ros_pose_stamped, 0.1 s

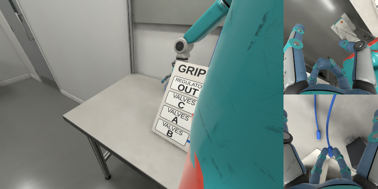R 249 -637 75, -8 10 -99, -99 5 9, 95, tips 0 -95 109, 95 0 109, 0 13 124, -17 0 128. L 415 47 605, 0 0 -100, 0 -100 0, 50, tips 0 32 123, 73 0 123, 0 -32 123, 17 0 79. Base. Head -57 35. Camera 124 -74 412, 44 -69 -58, -84 -54 0
right_pose: {position: {x: 0.2486, y: -0.6372, z: 0.0749}, orientation: {x: -0.685, y: 0.725, z: 0.064, w: 0.003}}
right_gripper: {position: 0.0946}
right_thumb: {thumb_x: 0.0000, thumb_y: -0.0947, thumb_z: 0.1087}
right_index: {index_x: 0.0950, index_y: 0.0000, index_z: 0.1091}
right_middle: {middle_x: 0.0000, middle_y: 0.0133, middle_z: 0.1236}
right_ring: {ring_x: -0.0170, ring_y: 0.0000, ring_z: 0.1275}
left_pose: {position: {x: 0.4150, y: 0.0469, z: 0.6048}, orientation: {x: -1.000, y: 0.001, z: 0.001, w: 0.000}}
left_gripper: {position: 0.0499}
left_thumb: {thumb_x: 0.0000, thumb_y: 0.0316, thumb_z: 0.1231}
left_index: {index_x: 0.0728, index_y: 0.0000, index_z: 0.1231}
left_middle: {middle_x: 0.0000, middle_y: -0.0316, middle_z: 0.1233}
left_ring: {ring_x: 0.0171, ring_y: 0.0000, ring_z: 0.0794}
base: {forward: 0.0000, left: 0.0000, turn_left: 0.000}
head: {pan: -0.999, tilt: 0.618}

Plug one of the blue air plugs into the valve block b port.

right_pose: {position: {x: 0.2470, y: -0.6287, z: 0.1050}, orientation: {x: -0.724, y: 0.687, z: 0.059, w: -0.002}}
right_gripper: {position: 0.0916}
right_thumb: {thumb_x: 0.0000, thumb_y: -0.0955, thumb_z: 0.1081}
right_index: {index_x: 0.0950, index_y: 0.0000, index_z: 0.1097}
right_middle: {middle_x: 0.0000, middle_y: 0.0102, middle_z: 0.1224}
right_ring: {ring_x: -0.0102, ring_y: 0.0000, ring_z: 0.1252}
left_pose: {position: {x: 0.4148, y: 0.0468, z: 0.6048}, orientation: {x: -1.000, y: 0.001, z: 0.001, w: 0.000}}
left_gripper: {position: 0.0494}
left_thumb: {thumb_x: 0.0000, thumb_y: 0.0318, thumb_z: 0.1230}
left_middle: {middle_x: 0.0000, middle_y: -0.0313, middle_z: 0.1233}
left_ring: {ring_x: 0.0170, ring_y: 0.0000, ring_z: 0.0794}
base: {forward: 0.0001, left: 0.0000, turn_left: 0.000}
